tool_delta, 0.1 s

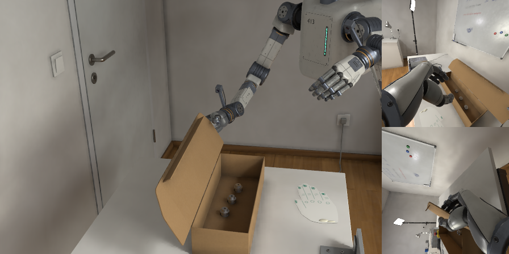R 37 656 1474, 1 -30 -95, -92 36 -13, 20, tips 15 28 124, 21 65 125, 4 61 126, -12 61 122, -27 69 110. L 337 464 1267, -72 68 15, 38 21 90, 40, tips 15 -19 124, 21 -72 125, 4 -74 125, -12 -75 122, -27 -77 109. Camera 826, -2 41 91, 100 4 0

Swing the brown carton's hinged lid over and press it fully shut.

R500486505503494483492t500504500i500496500m500494499r500494500l500495500 L500500500500500500482t500491500i500512500m500512500r500512500l500511500
